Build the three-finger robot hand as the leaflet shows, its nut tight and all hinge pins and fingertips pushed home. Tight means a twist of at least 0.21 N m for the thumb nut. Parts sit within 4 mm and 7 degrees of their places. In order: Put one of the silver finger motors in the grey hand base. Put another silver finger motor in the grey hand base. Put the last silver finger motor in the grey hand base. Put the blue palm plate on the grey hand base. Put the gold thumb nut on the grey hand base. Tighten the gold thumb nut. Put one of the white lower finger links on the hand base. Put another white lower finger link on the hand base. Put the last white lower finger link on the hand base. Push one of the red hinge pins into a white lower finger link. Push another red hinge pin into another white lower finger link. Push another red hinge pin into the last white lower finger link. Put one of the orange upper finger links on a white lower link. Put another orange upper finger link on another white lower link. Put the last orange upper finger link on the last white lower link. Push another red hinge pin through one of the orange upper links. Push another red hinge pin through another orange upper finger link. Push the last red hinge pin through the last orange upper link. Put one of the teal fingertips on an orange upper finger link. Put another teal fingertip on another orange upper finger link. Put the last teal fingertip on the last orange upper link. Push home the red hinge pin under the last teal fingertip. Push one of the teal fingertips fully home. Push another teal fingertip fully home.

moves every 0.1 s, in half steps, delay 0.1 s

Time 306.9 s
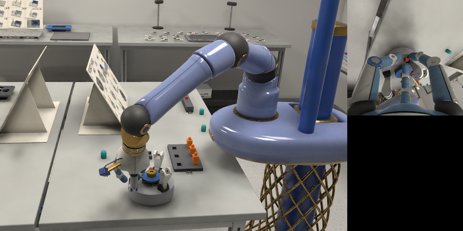C523 R474655496491592539479460589021t500481646i516509646m484510647e539566515

hold
R500484500
R500466500
R500448500
R500440500
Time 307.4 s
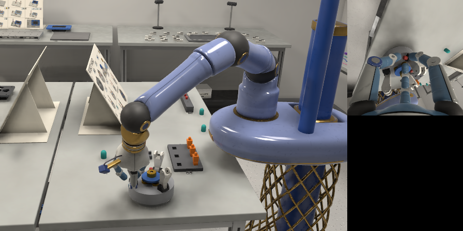C523 R474650495491592539479460589020t500481646i516509646m484509647e540562516

R500438500
R501444502
R501456502
R500468500
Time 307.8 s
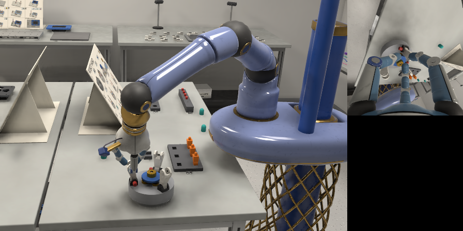C523 R475638496491592538479460589020t500481646i516509646m484509647e541557519

R500480500
R500492500
R500498500
hold
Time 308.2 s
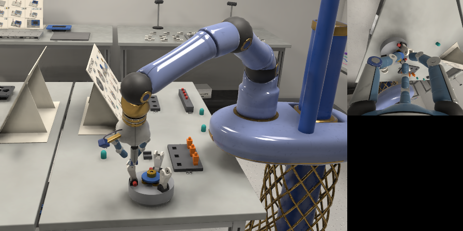C523 R475635495491592539479460589020t500481646i516509646m484509647e542556519

hold
hold
B498498500
B493492500
B486485500
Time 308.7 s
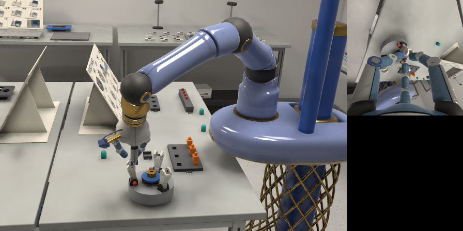C523 R475635496491592539479460589020t500481646i516509646m484509647e542556520

B479477500
B473470500
B468465500
B465462500
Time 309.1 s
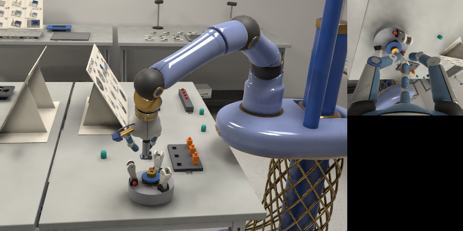C523 R484635510491592539479460589020t500481646i516509646m484509647e551556534

B463460501
B464460501
B466463500
B469467500
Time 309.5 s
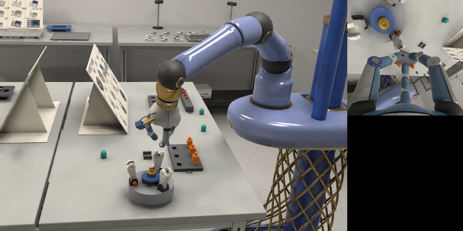C523 R497635528491592539479460589020t500481646i516509646m484509647e564556551

B475473500
B482480500
B489488500
hold
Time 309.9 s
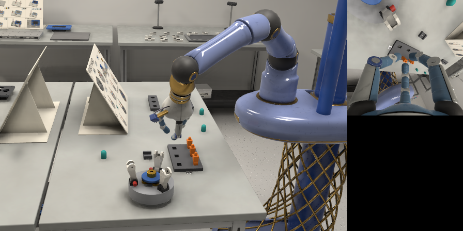C523 R504635538491592539479460589020t500481646i516509646m484509647e571556561

hold
hold
hold
hold
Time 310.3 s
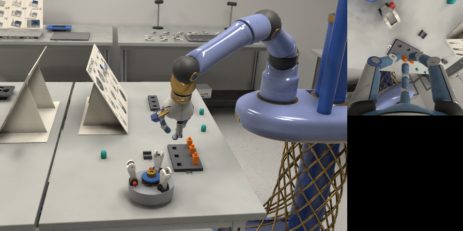C523 R504635538491592539479460589020t500481646i516509646m484509647e571556561

hold
R503500517501494495500
R504500535505486490500
R504500558509478483500
